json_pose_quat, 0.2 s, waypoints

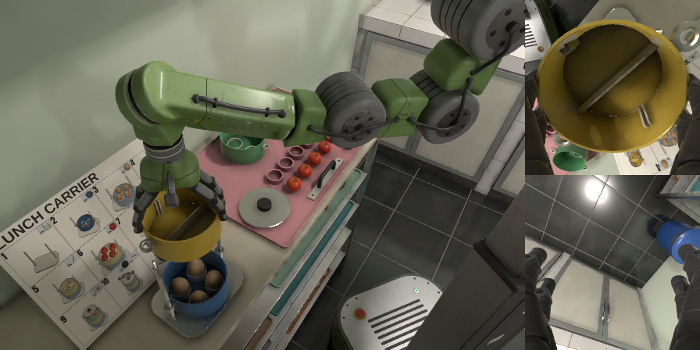R 408 -397 201, 0 0 -100, 42 91 0, 126, tips 18 -74 147, 18 74 147, -18 74 147, -18 -74 147. L 139 681 293, -2 0 -100, 20 98 0, 126, tips 18 74 146, 18 -74 146, -18 -74 146, -18 75 145. Base. Camera -333 711 859, 64 -26 -72, -37 -93 0
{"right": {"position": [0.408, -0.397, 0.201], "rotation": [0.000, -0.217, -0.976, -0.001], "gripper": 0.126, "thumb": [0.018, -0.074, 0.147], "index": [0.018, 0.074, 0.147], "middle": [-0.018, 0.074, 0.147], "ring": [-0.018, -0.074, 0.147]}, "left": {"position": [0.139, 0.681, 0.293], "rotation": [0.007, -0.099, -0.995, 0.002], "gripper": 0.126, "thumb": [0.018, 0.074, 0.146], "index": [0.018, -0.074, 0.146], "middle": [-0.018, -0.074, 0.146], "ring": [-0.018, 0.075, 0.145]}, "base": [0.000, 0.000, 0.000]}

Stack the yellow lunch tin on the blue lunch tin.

{"right": {"rotation": [0.001, -0.217, -0.976, -0.003]}, "left": {"position": [0.139, 0.681, 0.232], "rotation": [0.008, -0.104, -0.995, 0.000], "gripper": 0.117, "thumb": [0.018, 0.051, 0.152], "index": [0.019, -0.038, 0.153], "middle": [-0.017, -0.038, 0.153], "ring": [-0.017, 0.034, 0.152]}}
